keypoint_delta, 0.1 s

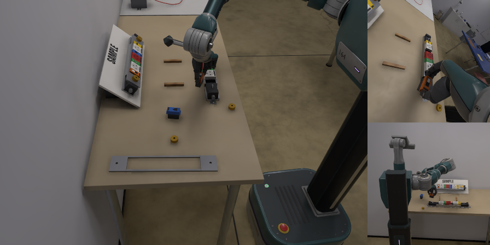R 71 643 895, 1 100 0, 33 0 95, 39, tips 15 19 124, 24 73 125, 6 74 125, -10 42 56, -22 42 51. Base. Camera 744, 1 70 71, 100 -2 0

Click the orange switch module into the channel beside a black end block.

R508500510518499512481499489t503530491i498485496m499484495r500500500l501499501 B500500500
